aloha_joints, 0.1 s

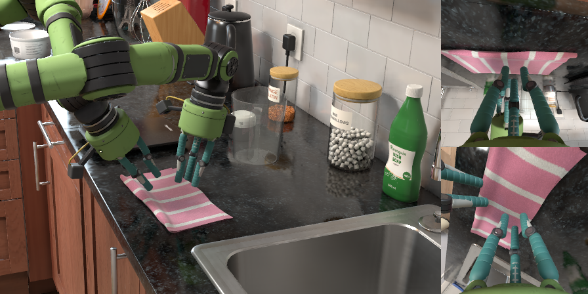R joints 102 15 -116 55 -60 92 -120, 550 -137 41, -24 -3 -97, 42 90 -13, 24. L joints 114 -15 -114 91 -99 71 -37, 472 -130 47, 56 5 -83, -49 83 -28, 24. Torso joints 704. Camera 127 -1284 594, 36 85 -37, 92 -38 3
[1.995, -0.263, -1.997, 1.581, -1.731, 1.246, -0.642, 0.23, 1.786, 0.263, -2.019, 0.954, -1.052, 1.600, -2.095, 0.24, 0.704]

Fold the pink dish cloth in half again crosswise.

[1.984, -0.293, -1.992, 1.548, -1.731, 1.247, -0.650, 0.23, 1.782, 0.259, -2.016, 0.942, -1.047, 1.605, -2.099, 0.24, 0.704]
